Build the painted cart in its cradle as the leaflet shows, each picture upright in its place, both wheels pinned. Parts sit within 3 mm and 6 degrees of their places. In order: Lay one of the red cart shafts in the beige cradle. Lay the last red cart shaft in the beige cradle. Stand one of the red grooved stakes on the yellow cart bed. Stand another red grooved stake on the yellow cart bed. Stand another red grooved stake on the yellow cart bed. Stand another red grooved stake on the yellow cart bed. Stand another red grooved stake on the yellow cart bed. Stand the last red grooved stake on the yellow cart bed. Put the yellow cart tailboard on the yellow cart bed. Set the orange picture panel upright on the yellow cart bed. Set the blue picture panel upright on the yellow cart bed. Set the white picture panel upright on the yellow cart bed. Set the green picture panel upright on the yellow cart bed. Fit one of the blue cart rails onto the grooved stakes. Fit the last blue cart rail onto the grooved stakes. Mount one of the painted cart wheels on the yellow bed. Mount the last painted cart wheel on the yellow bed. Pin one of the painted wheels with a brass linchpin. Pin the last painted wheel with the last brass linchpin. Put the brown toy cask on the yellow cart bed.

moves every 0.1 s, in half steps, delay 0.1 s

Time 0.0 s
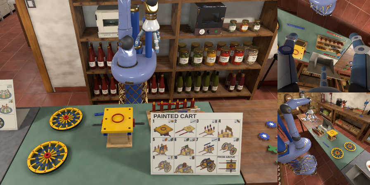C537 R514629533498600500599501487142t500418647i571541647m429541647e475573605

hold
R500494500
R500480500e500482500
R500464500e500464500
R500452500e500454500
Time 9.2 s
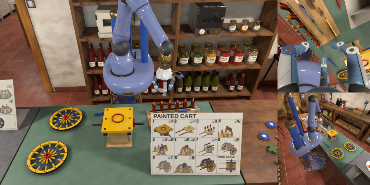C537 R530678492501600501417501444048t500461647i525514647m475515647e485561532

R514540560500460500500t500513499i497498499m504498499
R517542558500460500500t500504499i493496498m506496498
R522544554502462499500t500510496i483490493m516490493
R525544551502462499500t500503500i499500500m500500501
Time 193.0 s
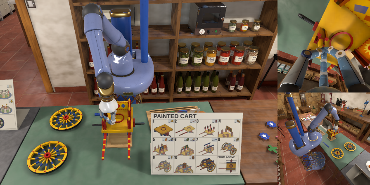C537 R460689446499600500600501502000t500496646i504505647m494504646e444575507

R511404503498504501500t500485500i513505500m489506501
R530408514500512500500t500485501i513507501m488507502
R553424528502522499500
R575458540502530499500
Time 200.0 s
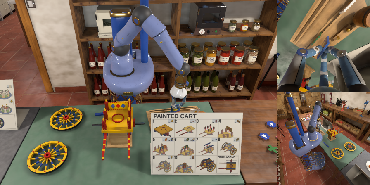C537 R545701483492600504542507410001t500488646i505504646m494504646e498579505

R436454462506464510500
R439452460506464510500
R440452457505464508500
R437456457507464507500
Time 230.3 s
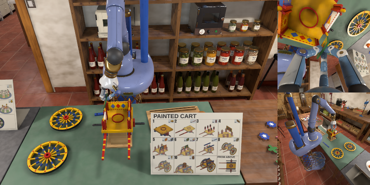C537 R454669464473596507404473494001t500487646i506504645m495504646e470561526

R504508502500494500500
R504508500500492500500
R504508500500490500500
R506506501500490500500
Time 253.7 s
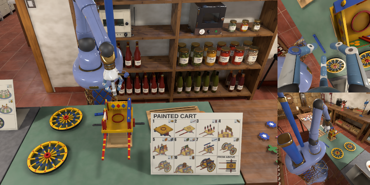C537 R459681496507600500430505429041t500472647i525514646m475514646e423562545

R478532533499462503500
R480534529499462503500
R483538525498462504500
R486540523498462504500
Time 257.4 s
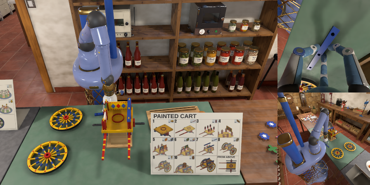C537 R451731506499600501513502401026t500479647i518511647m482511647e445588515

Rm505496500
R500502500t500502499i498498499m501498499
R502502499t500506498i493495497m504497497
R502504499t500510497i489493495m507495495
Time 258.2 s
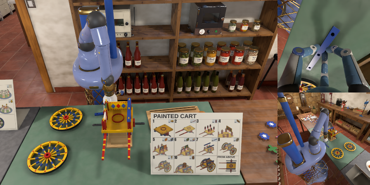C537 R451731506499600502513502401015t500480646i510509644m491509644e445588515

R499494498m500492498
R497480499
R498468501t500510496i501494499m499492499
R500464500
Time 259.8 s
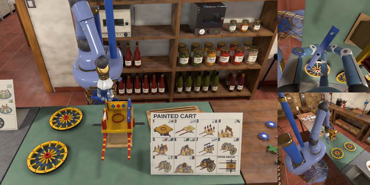C537 R447696502502600502473502404016t500478647i512508644m490507645e420565537

R490422473503538501500
R494428471503538501500
R494434468503538498500
R497438464503540498500
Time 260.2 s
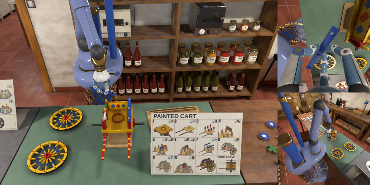C537 R445680497504600503447504415016t500478647i512508644m490507645e417560548

R496446460502540499500
R500454455503538501500
R502462451503538501500
R505470445502538499500
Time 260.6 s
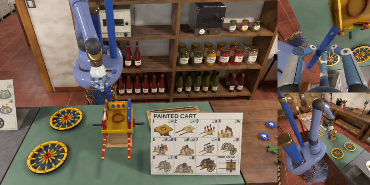C537 R445670487505600503425506434016t500478647i512508645m490507645e417560548

R510478441502538499500
R512486440502538499500
R513494435502538499500
R515500429502538499500
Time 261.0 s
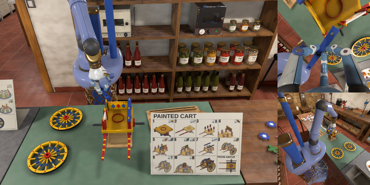C537 R447666474507600503410508458016t500478647i512508645m490507645e418564539

R514506425502538499500
R513508423502538499500
R513508426502536499500
R511510432502534499500
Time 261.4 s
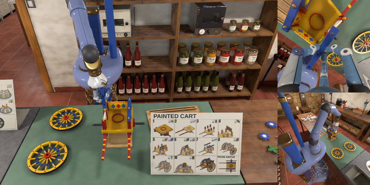C537 R450668457508600504401509487016t500478647i512508645m490507645e421571526

R508524452500524500500
R505538473500514500500
R503528489
R500510496497502499500
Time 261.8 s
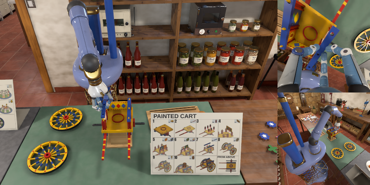C537 R450674451509600504400509497016t500478647i512508645m490507645e423577519

hold
hold
R500500500
R500502500497500499500
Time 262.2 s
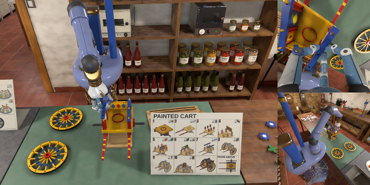C537 R450674451509600503400509497016t500478647i512508645m490507645e423576519

R501504502
R501504502
R500504500
R498504501
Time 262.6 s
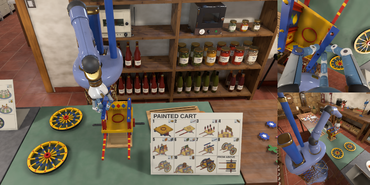C537 R451675451509600502400509497016t500478647i512508645m490507645e423576519

R498504501
R498504501
R498506501
hold
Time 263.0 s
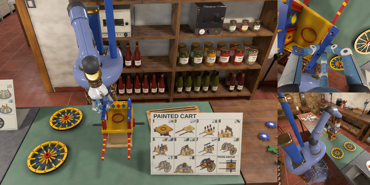C537 R450676451509600502400509497016t500478647i512508645m490507645e423576519

R500506500
R499510498
R499510498
R500510500
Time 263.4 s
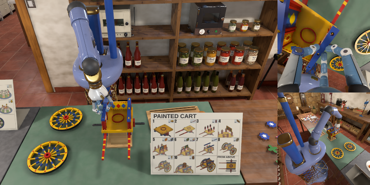C537 R450678451509600502400509497016t500478647i512508645m490507645e423577518

R500510500
R500510500
R498506501
hold
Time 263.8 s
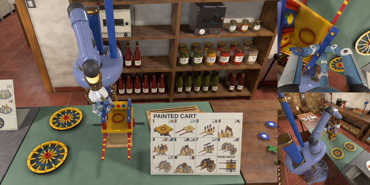C537 R450680451509600502400509497016t500478647i512508645m490507645e423578518

R500500500
hold
hold
hold
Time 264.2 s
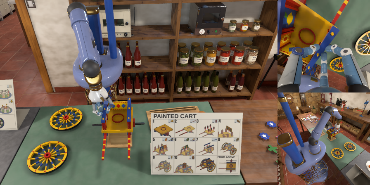C537 R450680451509600502400509497016t500478647i512508645m490507645e423578518

Rt500506498i501497500m499497500
Rt500501500i499500500m501500500
Rt500499500i501500500m499500500
Rt500498500i502501500m498500500
Rt500498499i503501500m497501500
Rt500498499i504501500m496501500
Rt500492499i510505501m488506501
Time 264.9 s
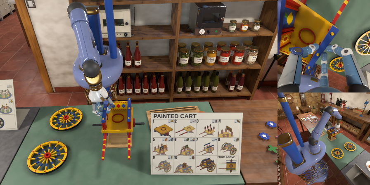C537 R450680451509600502400509497021t500475647i514509645m488509645e423578518

Rt500488500i515508502m483508502
Rt500484500i518510501m480510501
Rt500483500i519510501m481510501
Ri515508500m486508500
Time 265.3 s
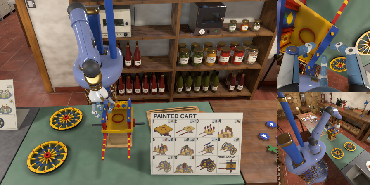C537 R450680451509600502400509497055t500461647i529517646m471517646e423578518

Rt500494500m491505500
hold
hold
R498484501
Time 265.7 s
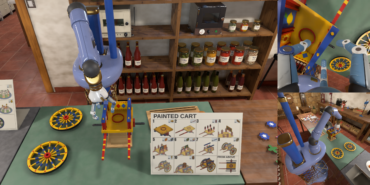C537 R450680451509600502400509497078t500453647i541524646m460523647e423578518

R497458499
R479452489498500501500
R446472475499496503500
R423502463499494506500e470512479
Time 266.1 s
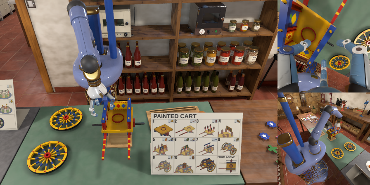C537 R447672450508600501400508497078t500453647i541524646m459523646e421576519

R414528457500494507500
R414540457500492507500
R415550459497492507500
R417556462497494507500
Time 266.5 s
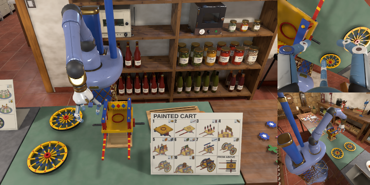C537 R429679442504600502400504491078t500453647i541524646m459523646e414582512

R421564465497494507500
R424570465497494507500
R428572467499494506500
R431572470499494506500
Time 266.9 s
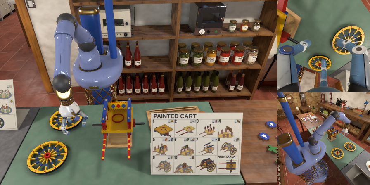C537 R411692434500600501401500487078t500453647i541524646m459523646e409592504

R435570468496494505500
R439570470496496505500
R442572475496496505500
R455572481498496504500
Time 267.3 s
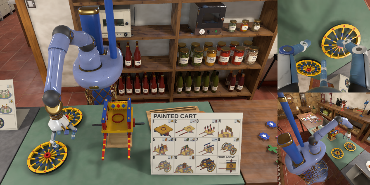C537 R397708428496600500402496483078t500453647i541524646m459523646e404604497

R474564485
R490546492
R499520498
R500504500498500501500
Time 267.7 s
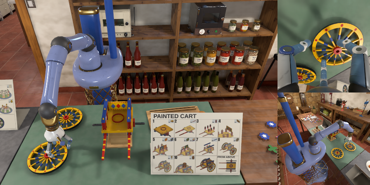C537 R392720426495600500402495482078t500453647i541524646m459523646e402612494

hold
hold
R503516501
R502532503
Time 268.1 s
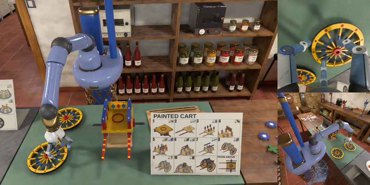C537 R392720426495600499402495482078t500453647i541524646m459523646e402612494

R502532503
R501522502
R500518500
R500518500
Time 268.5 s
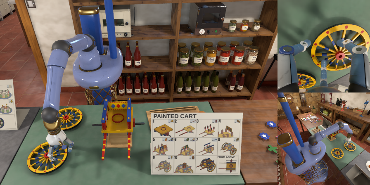C537 R393726426495600500402495482078t500453647i541524646m459523646e403616492

R500518500
R500516500
R499510498e493510497
Re493504500
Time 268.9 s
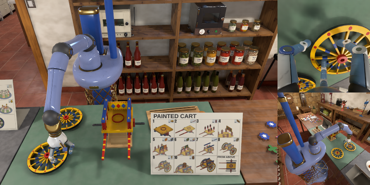C537 R393730426495600500402495482078t500453647i541524646m459523646e402619492

hold
hold
Rt500503500i498499500m502499500
Rt500505500i496497500m504498500
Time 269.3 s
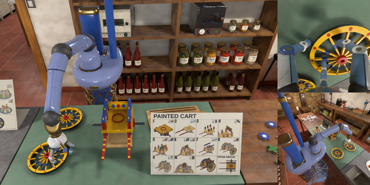C537 R392730426495600499402495482077t500454647i540523646m460523647e402619492

Rt500505500
Rt500505500i496497500m504498500
Rt500505500i496498500m504497500
Rt500505500i496498500m504497500
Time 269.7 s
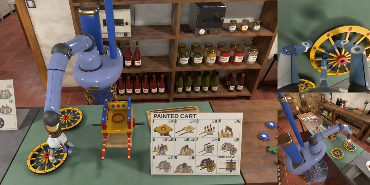C537 R392730426495600499402495482067t500459647i537521646m464521647e402619492

Rt500501500i499500500m501499500
Rt500511497i485492496m514492496
Rt500522493i472484490m528484490
Rt500530489i464479483m536479483
R501498502
R501488502i465480484
R500474500
R497464499t500528490
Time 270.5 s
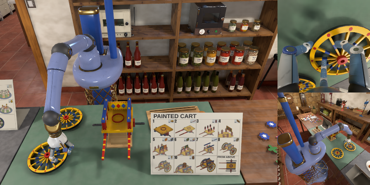C537 R393728426495600499402495482063t500462646i535520646m466520646e402617492

R498462501
R500474500
hold
R500498500
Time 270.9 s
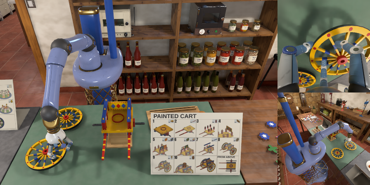C537 R392723426495600499402495482063t500462646i535520646m466520646e402613493

hold
R501496502500500500500
R506486501502500492500
R512474504502502480500
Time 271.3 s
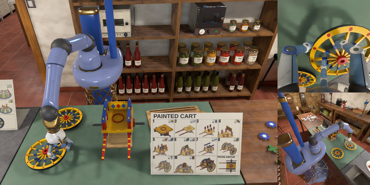C537 R393722427496600500402496482063t500462646i535520646m466520646e401613494

R518462510502504470500
R525454513504504465500
R526450515503504460500
R527450516505504459500i466479484m535481484
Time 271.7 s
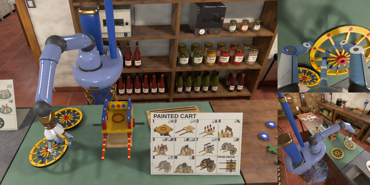C537 R398714428518598501403517484063t500462646i535520646m465520646e391608498

R527450516505504459500
R527450516505502459500
R525452517505502459500
R525454517505504459500
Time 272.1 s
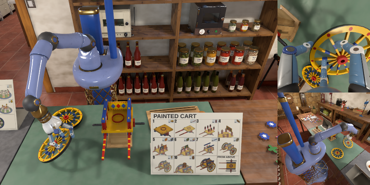C537 R404703432545589502412545487063t500462646i535520646m466520646e381607502

R525454517507504458500
R526454515507504458500
R526454512505502459500e455522514
R527454514505502459500e457526510
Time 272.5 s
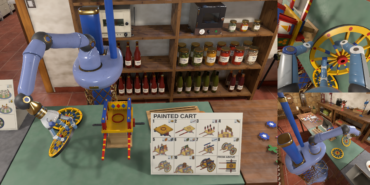C537 R410694435569572503428569491063t500462646i535520646m466520646e372610505

R528452515507502458500
R530454517507502458500
R527454516507502458500
R523454514507502458500
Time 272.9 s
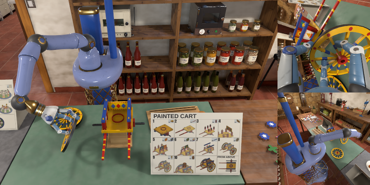C537 R418682438589545504455589495063t500462646i535520646m466520646e365614508

R525456513506502461500
R528460518506502461500
R529484531506502461500
R524516546505502464500
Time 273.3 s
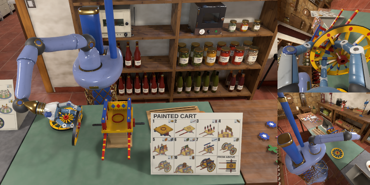C537 R423674441598522503478598498063t500462646i535520646m466520646e360620510

R514550553504502476500
R505574553501500487500
R501574547
R499560536
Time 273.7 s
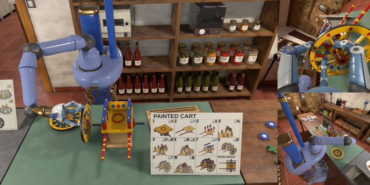C537 R427685452600506503494600500063t500462646i535520646m466520646e354630513

R499532522
hold
Rt500527490i465480483
hold
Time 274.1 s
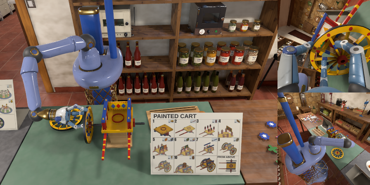C537 R427691455600506503494600500063t500462646i535520646m466520646e353631513

hold
R500504500502500499500
R503508501503500498500
R504506500503500498500
R506500501
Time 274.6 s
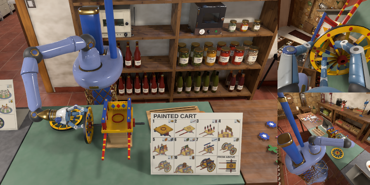C537 R427692455600505503495600502063t500462646i535520646m466521646e354633513

R506500501
R506500501
R506500501
R506498501
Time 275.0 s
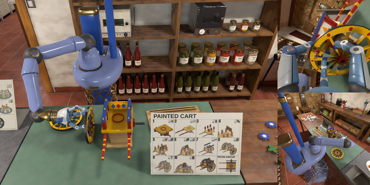C537 R428692456600505503495600502063t500462646i535520646m466521646e354633513

R508498502
R508500502
R510500501
R510500501
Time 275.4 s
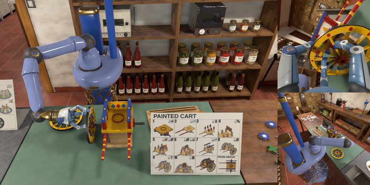C537 R430692456600505503495600502063t500462646i535520646m466521646e354633512

R508500502
hold
hold
Ri464481483m534480483
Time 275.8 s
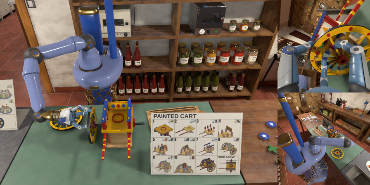C537 R431692456600505503495600502063t500462646i535520646m466521646e354633512

hold
R507498500
R517498501
R524498501
R526500500e504506495
R527500502e502508496
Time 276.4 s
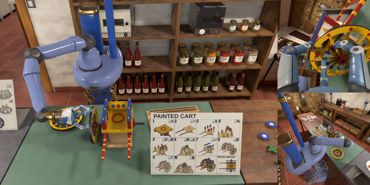C537 R435692456600505503495600502063t500462646i535520646m466520646e355633511

R525500503
R521500503
R518500503
hold
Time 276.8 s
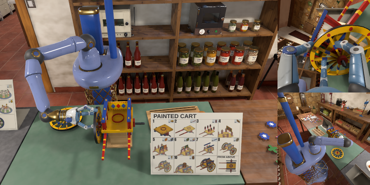C537 R440692456600505503495600502063t500462646i535520646m466520646e356633510

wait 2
Rt500521494i472485490m527484490
Rt500507499i490494498m510494498
Rt500499500i500500501m499500500
Rt500499500i501501500m499501500
Rt500499500i501501500m499501500
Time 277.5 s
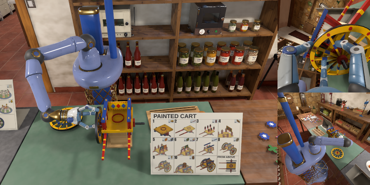C537 R441693456600505503495600502068t500459646i538521647m464522646e356633510

Rt500498500i501501500m499501500
Rt500494500i504503500m496502500
Rt500493500i505503500m494503500
Rt500495500i503502500m496502500
hold
